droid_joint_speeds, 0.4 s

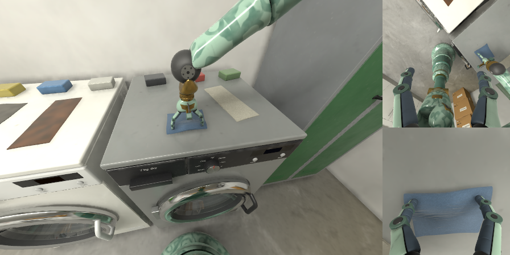R joints 43 75 -86 109 60 -54 -1, 255 -306 16, 0 0 -100, 71 70 0, 80, tips 0 -46 96, 0 45 97. L joints 110 11 -78 86 -73 106 -11, 357 -36 407, 0 0 -100, 0 -100 0, 83, tips 0 50 96, 0 -49 97. Torso joints 500. Head -55 43. Camera 78 -70 283, 41 -60 -68, -82 -57 0

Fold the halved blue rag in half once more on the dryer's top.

[0.05, 0.09, 0.04, 0.13, 0.05, -0.09, -0.01, 0.05, 0.000, 0.003, 0.002, 0.000, 0.000, 0.000, 0.00, 0.00, 0.00, 0.00, 0.00, 0.00, 0.00, 0.00, 0.000, 0.000, 0.000, 0.000, 0.000, 0.000, 0.000, 0.00, 0.00]
